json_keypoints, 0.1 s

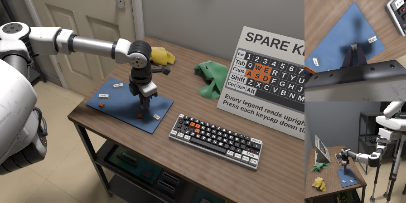R 640 -69 867, 0 0 -100, -50 -86 0, 15. Base. Camera 131 -406 1571, 56 34 -75, 46 -88 -5
{"arm": {"points": [639.8, -68.9, 987.1, 649.0, -53.6, 867.1, 631.3, -83.9, 867.1]}, "base": [0.0, 0.0, 0.000]}

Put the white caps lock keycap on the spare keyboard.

{"arm": {"points": [633.7, -108.3, 1009.6, 645.9, -96.9, 889.7, 622.0, -119.7, 889.6]}}
